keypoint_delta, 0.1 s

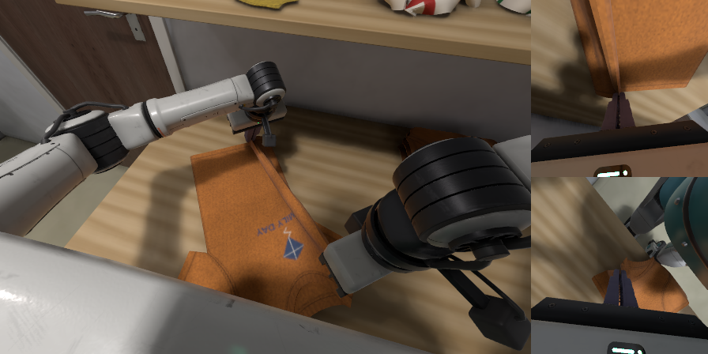R 131 392 82, 0 100 0, -92 0 -40, 4. L -45 468 479, -18 90 41, -92 0 -40, 3. Base. Head 14 54. Camera 1289, 0 81 58, 100 0 0

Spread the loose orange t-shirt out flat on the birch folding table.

R525489499497500498507500498 L491498481496502491486502491 E499500
